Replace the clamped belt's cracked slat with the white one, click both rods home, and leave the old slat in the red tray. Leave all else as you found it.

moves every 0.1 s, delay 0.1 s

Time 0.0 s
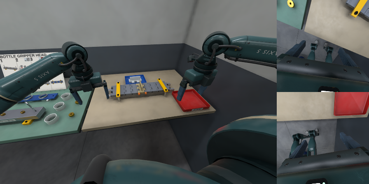C540 R557572328499600500594501535110e617520284 L445579328500600499594500534110e396547277

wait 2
R501501500500501500500
R503503500500503501500
R506505500500504501500e504508496
R507507500500505501500e504508495
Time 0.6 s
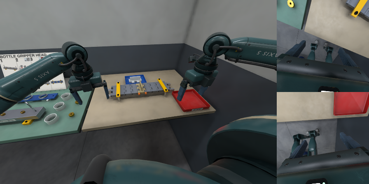C540 R558574328498600500595502532110e619522284 L445579328500600499594500534110e396547277

R507508500499507502500e505513495
R506511500499507502500e505518497
R505513500499507502500e504519498
R502515500498507502500e504524500
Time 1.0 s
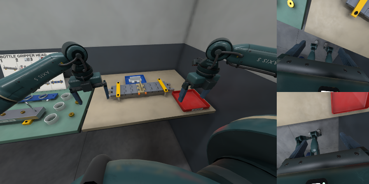C540 R561577328496600499597504523110e620527282 L445579328500600499594500534110e396547277

R498516500498507503500e502527503
R494517500498506502500e500526504
R490517500498505502500e498525508
R487518500e495528512
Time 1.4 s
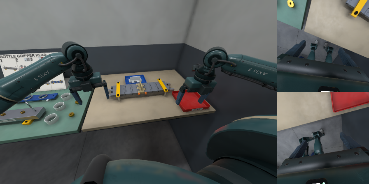C540 R559584328492600497599508513110e621538283 L445579328500600499594500534110e396547277

R483516502499502501500e493522515
R480513502e490518517
R480511502500500499500e488515519
R480510502500498498500e487512520
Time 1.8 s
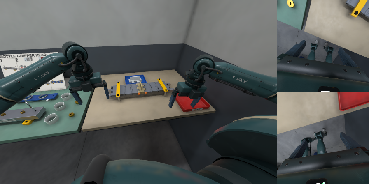C540 R552591328491599496599510511110e618548289 L445579328500600499594500534110e396547277

R480507503501498498500e486508520
R481505503502498497500e487505519
R484503502502497497500e489502516
R487502502502497497500e488501515
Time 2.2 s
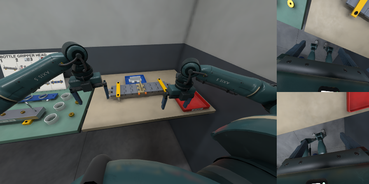C540 R543594330496600498599505515110e611552299 L445579328500600499594500534110e396547277

R490501502502498497500e492500511
R492501502502499498500e492500509
R495501501e496498505
R498500501501500499500
